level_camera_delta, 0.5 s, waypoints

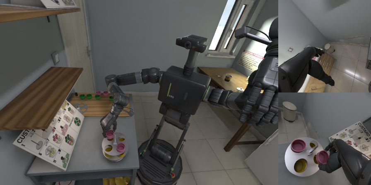R -121 645 493, 0 100 -1, -68 0 -74, 28, tips 15 17 124, 15 75 125, 6 45 63, -10 42 56, -22 42 51. L 317 204 272, 0 100 0, 56 0 83, 96, tips 15 12 123, 21 -106 124, 4 -106 125, -13 -107 122, -28 -104 102. Base. Camera 783, 5 56 83, 100 -9 0

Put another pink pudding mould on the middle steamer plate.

R501514499500500500485t500510498i501490499m500500500r500500500l501499501 L500500500 B500500500
